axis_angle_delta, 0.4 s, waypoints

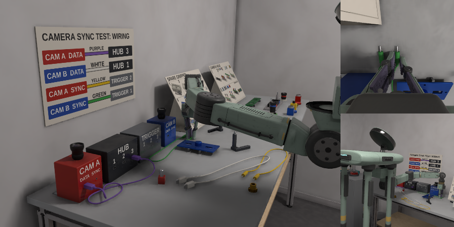R 770 -334 879, 0 0 -100, -100 3 0, 11. Base. Camera 251 922 1330, 43 -87 -25, -89 -45 0

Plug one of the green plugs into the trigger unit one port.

position: 0.0 1.3 5.7; rotation: -0.04 0.06 1.00 7.0; gripper: 0.0
